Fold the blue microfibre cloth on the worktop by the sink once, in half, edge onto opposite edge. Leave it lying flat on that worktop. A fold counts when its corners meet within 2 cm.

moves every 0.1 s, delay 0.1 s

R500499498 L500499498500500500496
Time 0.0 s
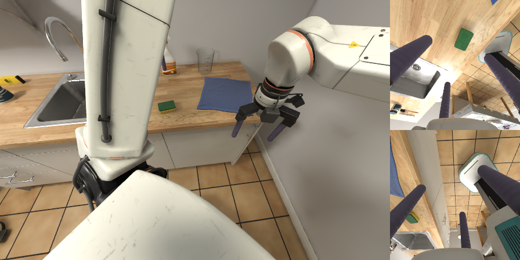C555 R546593313500600500579500439116e611518241 L452579394500600500579500439116e488492305

L506500503501499499500
L515503511501499498489
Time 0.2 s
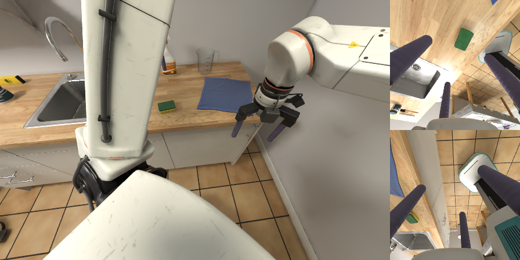C555 R546593313500600500579500439116e611518241 L452579394500600500579500439115e488492305

L525506519502498497500
L532510525503497496493e505511517
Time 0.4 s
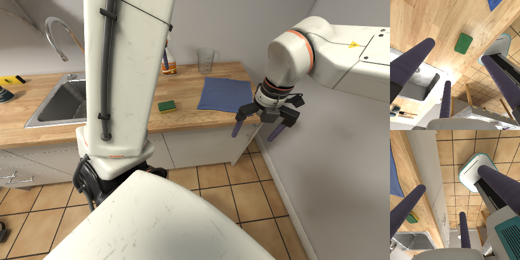C555 R546592313500600500579500439116e611518241 L457581398502600501580499440105e488492306

L536512529503497495500e507513520
L538514531503497495493e505514522
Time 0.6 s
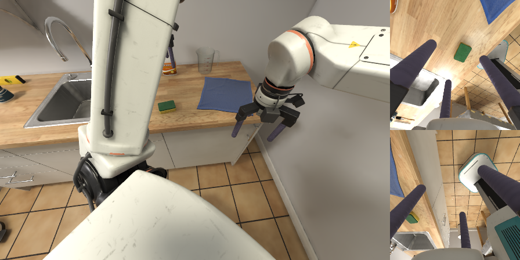C555 R546592313500600500579500439116e611518241 L464583404505600503581498442098e488494309

L538516531503496495500e505515522
L538517530504496495493e506517522
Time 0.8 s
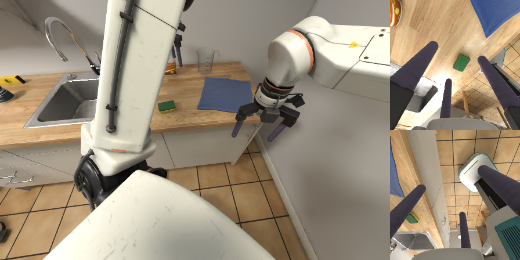C555 R546593313500600500579500439116e611518241 L472587411509600505583496444091e489497314

L537517530504497495500e506518522
L537518530504497495493e505520523
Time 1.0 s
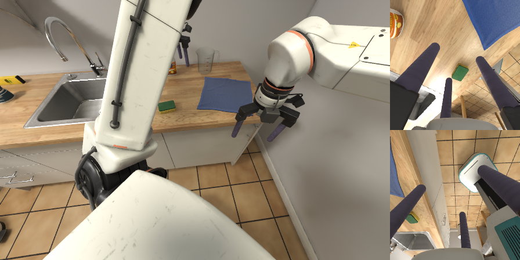C555 R546593313500600500579500439116e611518240 L481591418512599507584494446084e491501318

L538520530504497494500e505522523
L537521530504496494493e505524523
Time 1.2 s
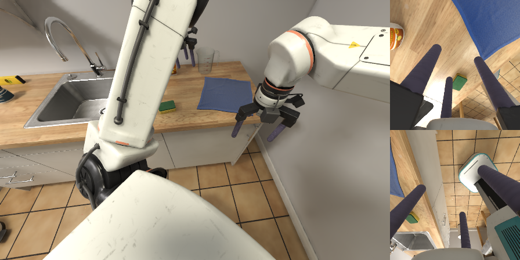C555 R546592313500600500579500439116e611518240 L489595425515598510585492448077e492505323

R500499499 L536522529504496494500e506525523
L536522529504496494491
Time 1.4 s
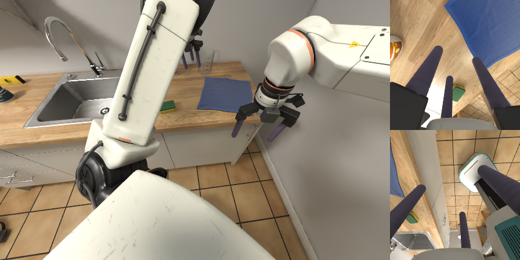C555 R546592313500600500579500439116e611518240 L497600432519597513586490450070e493509328

L535523529504496494500
L535524528504496494500
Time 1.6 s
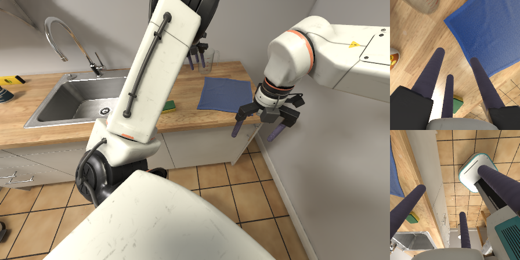C555 R546592313500600500579500439116e611518240 L505606439523596515587487452061e494515333

L534526528505496494500e506534521
L534527528505496493500e506536520
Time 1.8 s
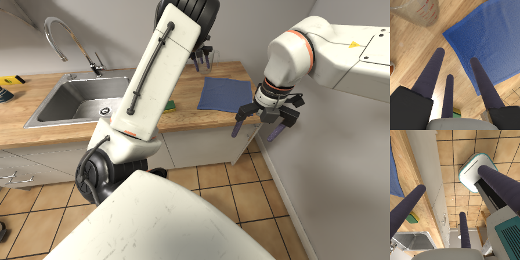C555 R546592313500600500579500439116e611518240 L513612445526595518588484455061e494521337

L530526524505495493500
L524523520505495493500
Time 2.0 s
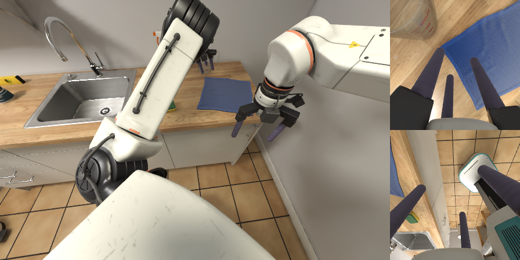C555 R546593313500600500579500439116e611518240 L520618451530593522588481457061e495529341

L517518513504497495500
L510513508
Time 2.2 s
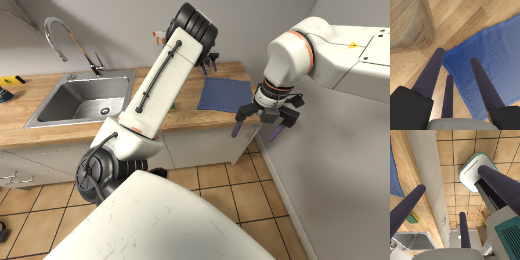C555 R546593313500600500579500439116e611518240 L525624455534591525589479459061e496534344

L506507503
L502502500
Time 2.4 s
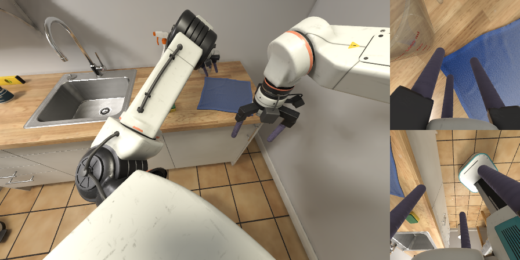C555 R546593313500600500579500439116e611518240 L527627457534590526589478459061e496537346

hold
hold
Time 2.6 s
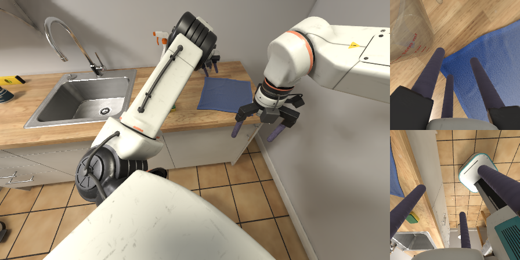C555 R546593313500600500579500439116e611518240 L527627457534590527589478459061e496538346

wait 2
L500498498
L500497497
hold
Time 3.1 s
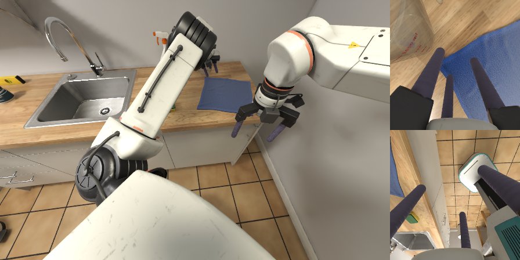C555 R546593313500600500579500439116e611518240 L527627457534590527589478459061e496538346

hold
hold
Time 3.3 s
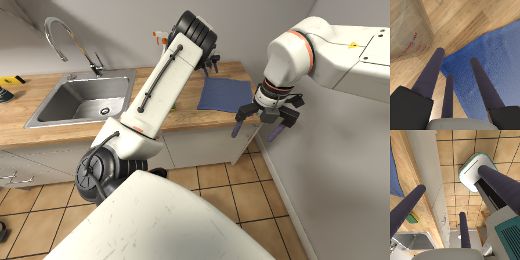C555 R546593313500600500579500439116e611518240 L527626457534590527589478459061e496538346

L499507499500499500500
L499515499
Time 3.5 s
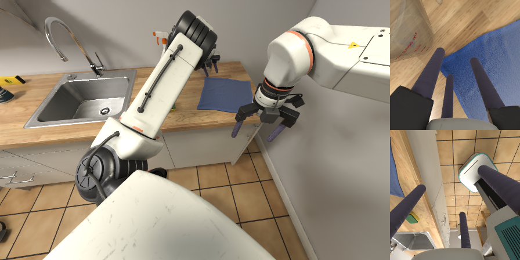C555 R546593313500600500579500439116e611518240 L527626457534590527589478459061e496538346

L499519499
L500516499
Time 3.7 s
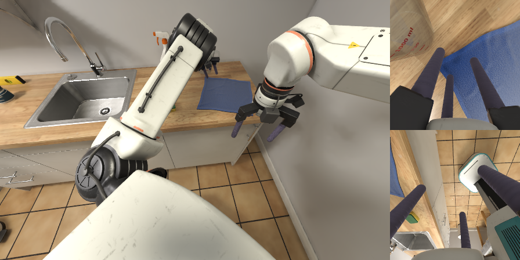C555 R546593313500600500579500439116e611518240 L527630457534590527589478460061e496540347

L500512498
L500506499501500499500
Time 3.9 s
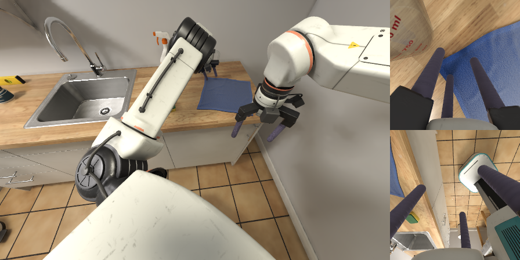C555 R546593313500600500579500439116e611518240 L526634457534590527589478460061e496542348

L500502498
hold
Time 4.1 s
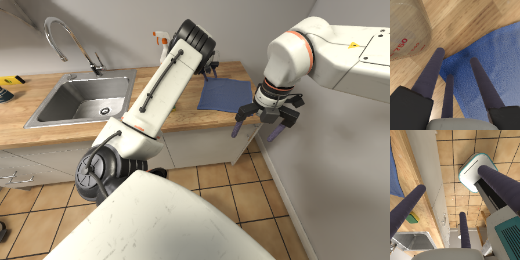C555 R546593313500600500579500439116e611518240 L526636457535590527589478460061e496542348

hold
hold
